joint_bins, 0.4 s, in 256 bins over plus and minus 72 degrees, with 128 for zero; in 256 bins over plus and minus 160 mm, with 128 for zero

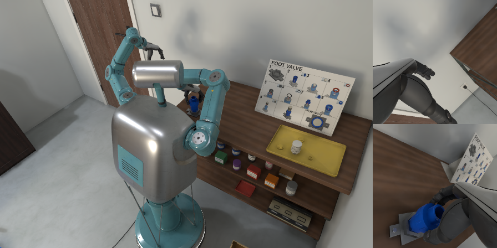R joints 132 -15 -95 92 -87 109 -38, 432 79 93, 0 0 -100, 75 -66 0, 53, tips 6 12 124, 27 78 125, 8 81 126. L joints 105 70 -31 116 89 -115 39, 439 368 261, 0 0 -100, -100 0 0, 96, tips 15 12 123, 21 -106 124, 4 -106 125. Torso joints 155. Base. Camera -436 -739 999, 51 54 -67, 66 -75 -10

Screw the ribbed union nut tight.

128 128 128 128 128 128 128 187 134 121 129 127 135 128 127 134 128 128 128 128 128 128 128 128 255 128 128 128 128 128 128 128 128 128 128 128 128 128
